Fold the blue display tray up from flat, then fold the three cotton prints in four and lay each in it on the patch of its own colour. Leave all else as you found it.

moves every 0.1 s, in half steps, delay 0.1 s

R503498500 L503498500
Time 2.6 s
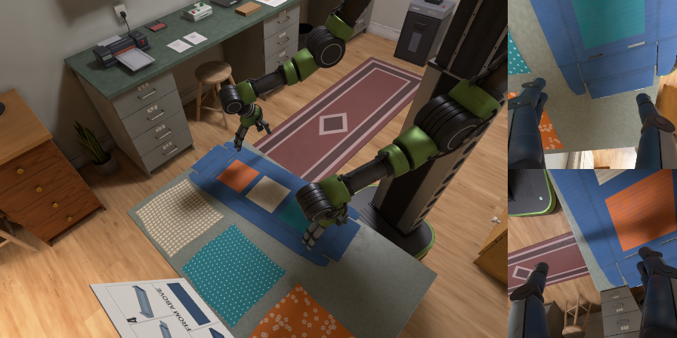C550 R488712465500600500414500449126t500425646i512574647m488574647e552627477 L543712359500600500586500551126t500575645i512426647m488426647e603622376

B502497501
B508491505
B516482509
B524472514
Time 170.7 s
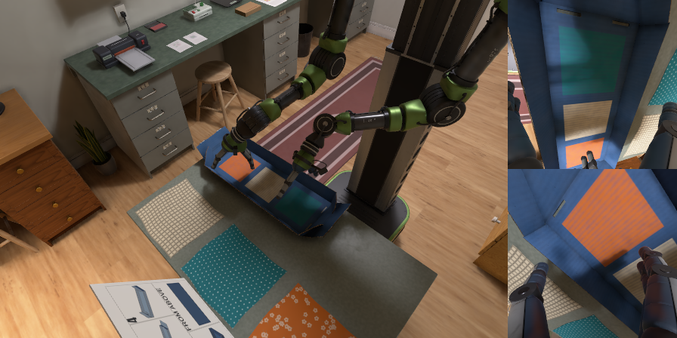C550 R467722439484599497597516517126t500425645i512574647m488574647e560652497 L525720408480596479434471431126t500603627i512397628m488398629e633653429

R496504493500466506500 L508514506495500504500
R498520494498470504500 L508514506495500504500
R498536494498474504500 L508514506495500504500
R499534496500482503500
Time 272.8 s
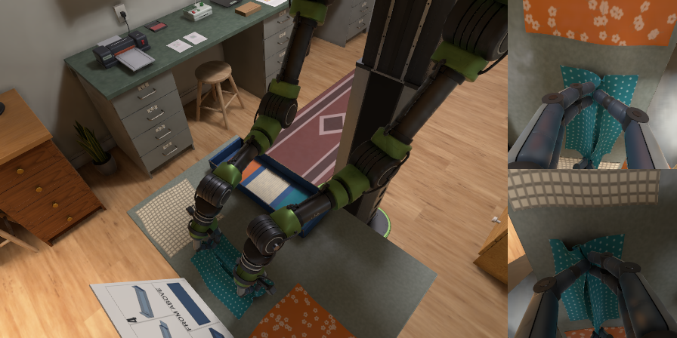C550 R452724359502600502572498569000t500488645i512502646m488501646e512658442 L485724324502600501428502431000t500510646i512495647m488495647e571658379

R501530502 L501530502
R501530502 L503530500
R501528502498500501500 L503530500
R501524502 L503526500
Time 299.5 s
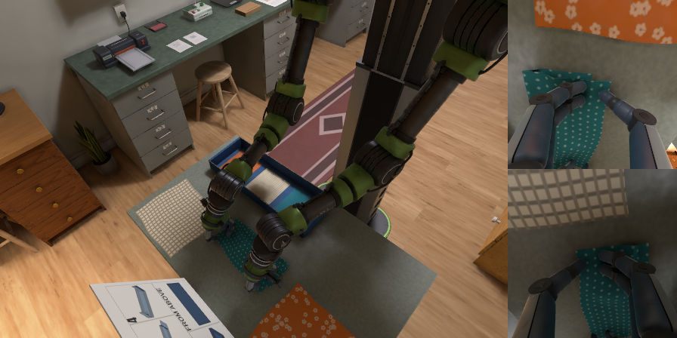C550 R459733372503600503578496562018t500483645i512518647m488517647e519666452 L492733331504600504428505431018t500518646i512483646m488483646e577662384

R503506503t500498501
Rt500497501 L501506502
Lt500501500
hold
Rt500497501
Rm500501499
Rt500497501
Lt500502500
Rt500501501i500495499m500497500 Lt500497500i500504500m500504500
R505506503t500503501i500494500m500497501 L504504502498500501500m500505500
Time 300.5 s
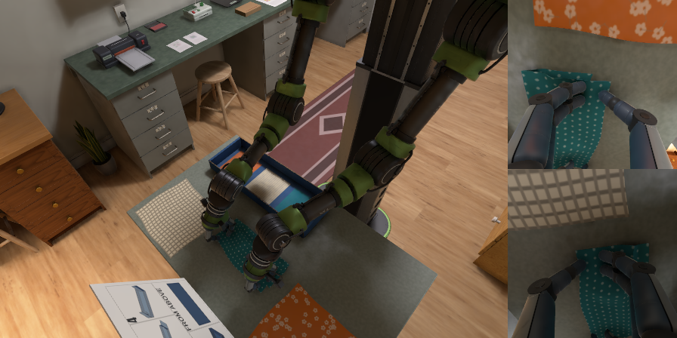C550 R459733372503600503578496562018t500483645i512518647m488518646e519666452 L492733331504600503428505431018t500518645i512483646m488483646e576662383

Rt500503501m500497501 L505506503497500503500i500504500
R508506506t500504500i500495500m500496500 L507506505t500496500i500504500m500505500
R508506506t500505500i500494500m500495500 Lt500496500i500504500m500504500
R508506506i500494500m500495500 L505506503t500496500m500504500
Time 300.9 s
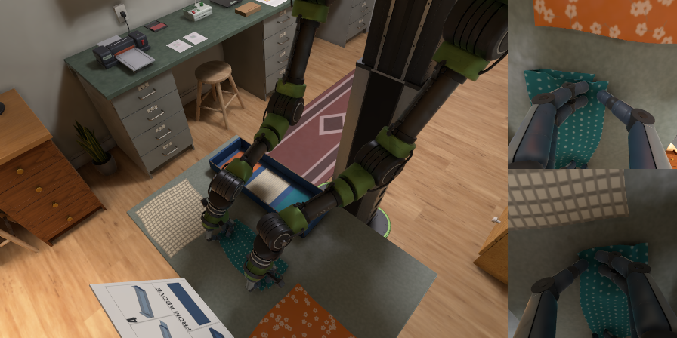C550 R459733372503600502578496562009t500487645i512511647m488514647e519666453 L492733332503600502428504431009t500514645i512487646m488488646e578663384

R508506506t500504500i500494500m500495500 L505504503t500496500i500504500m500504500
Rt500505500i500494500m500494500 L507506505t500495500m500504500
R508508506i500494500m500494500 L507506505t500495500i500504501m500505500
R506508508t500505500i500494499m500494499 L507506505t500499500m500505500
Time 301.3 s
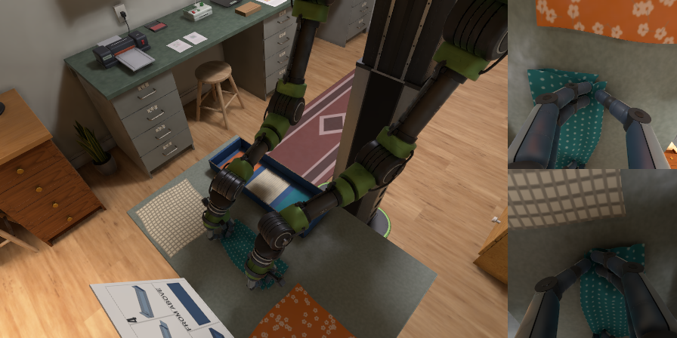C550 R460733372503600503578496562000t500491645i512505647m488510647e520666453 L492733332502600502428503431004t500512646i512490646m488490647e578663385

R506508508t500505500m500494499 L508506506i500505500m500505500
R505506506t500506500m500494500 L508508506i500506500m500506500
R505506506t500504500 Lm500506500
Rt500503499i500498499m500499500 L507508505i500506500
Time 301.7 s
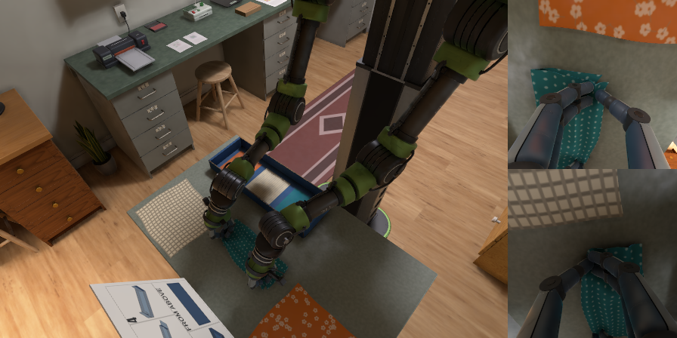C550 R460733373503600503578496562000t500494647i512503647m488504647e520667454 L493733333502600502428503431002t500513647i512494647m488495647e579664385

R505508506t500507497i500494498m500496498 Lt500495498i500502499m500503499
Rt500510495i500492497m500494497 L505508503t500490496i500504497m500505497
Rt500511495i500491496 L504506502t500487495i500506496m500507496
Rm500494497 Lt500489496i500506498
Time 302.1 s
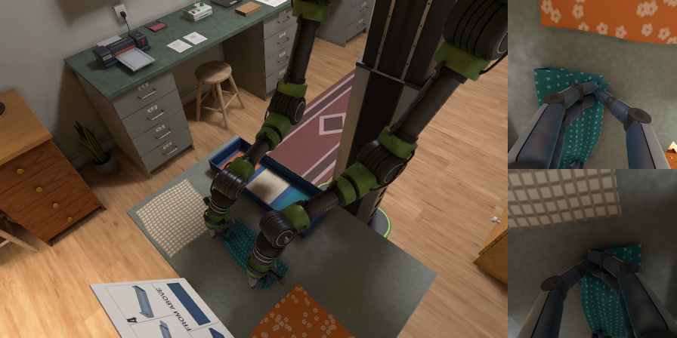C550 R461733373503600503578496562000t500495646i512502647m488503647e520667454 L493733333502600502428503431000t500510645i512497646m488498646e579664385

R503504503
Rt500509496
hold
L504506502
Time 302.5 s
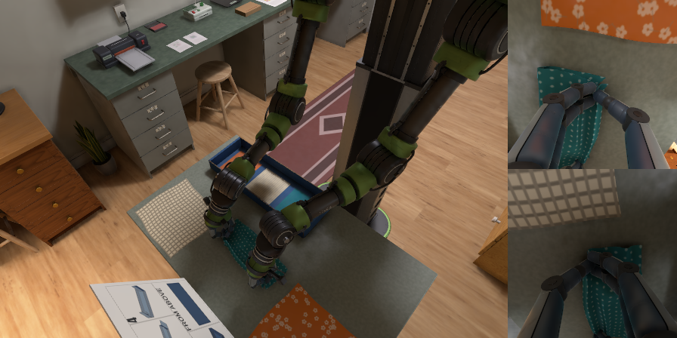C550 R461733373504600503578495562000t500496646i512502647m488503646e520667454 L493733333502600502428503431000t500510645i512497646m488498646e579664386

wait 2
R503496503498500501500 L504496502498500501500
R503486503495500504500 L506488500
R503476503494500508500 L507478502497500505500
R504466505492500509500 L508468506494500508500
R507460505492500512500 L512460511491500511500
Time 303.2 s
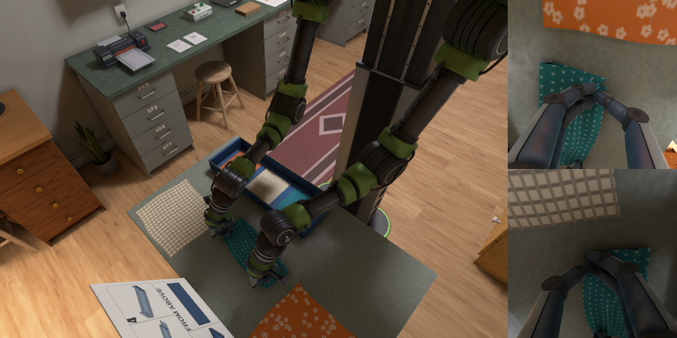C550 R461731373501600501578499562000t500496646i512502647m488503646e522668456 L493731333501600501428501431000t500509645i512497646m488498646e582665387

R508456506490500513500 L514456514489500512500
R508456506489500515500 L517456517488500513500
R506458508489500515500t500499500i500502500m500501501 L517458517488500513500
R505470506 L513470512
